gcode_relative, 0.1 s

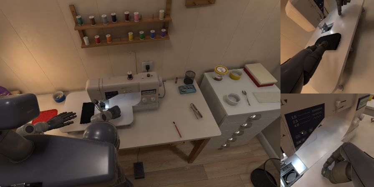R 446 -188 847, 48 26 -84, 43 -90 -3, 0, tips 15 40 124, 16 56 126, 7 44 65, -10 42 58, -21 41 53. L 364 124 842, 15 -7 -99, -70 70 -15, 29, tips 56 -104 74, 27 -144 97, 4 -153 101, -18 -145 98, -40 -123 85. Base. Camera -173 -343 1749, 64 -5 -77, -12 -99 -4

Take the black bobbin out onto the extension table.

T2 G91 G1 X0.0 Y0.0 Z0.0 A0.0 B0.0 C0.0 S29.2
